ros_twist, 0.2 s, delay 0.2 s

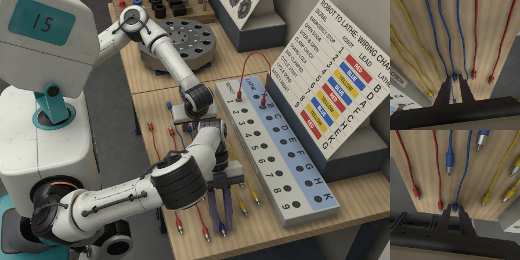R 427 -237 18, -2 -50 -87, 100 -4 0, 24. L 444 151 19, 2 50 -87, -100 4 0, 23. Base. Camera 184 -823 973, 20 69 -69, 96 -28 0

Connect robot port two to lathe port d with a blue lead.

right_twist: {linear: {x: 0.000, y: 0.000, z: 0.000}, angular: {x: 0.00, y: 0.00, z: 0.00}}
right_gripper: {position: 0.000}
left_twist: {linear: {x: 0.000, y: 0.000, z: 0.000}, angular: {x: 0.00, y: 0.00, z: 0.00}}
left_gripper: {position: 0.000}
cmd_vel: {linear: {x: 0.000, y: 0.000}, angular: {z: 0.00}}
